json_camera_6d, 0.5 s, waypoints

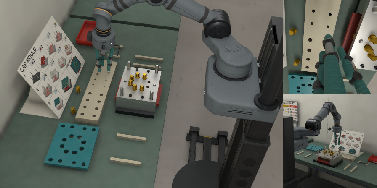R -174 -125 1757, -7 69 72, 70 -48 53, 33. Base. Camera 1304, 4 -72 -70
{"arm": {"position": [-0.174, -0.125, 1.757], "rotation": [-0.707, -0.541, 0.455, 0.704, -0.478, 0.525], "gripper": 0.033}, "base": [0.000, 0.000, 0.000]}

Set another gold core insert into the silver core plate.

{"arm": {"position": [-0.283, -0.098, 1.774], "rotation": [-0.659, -0.586, 0.471, 0.744, -0.417, 0.522], "gripper": 0.033}, "base": [0.000, 0.000, 0.000]}
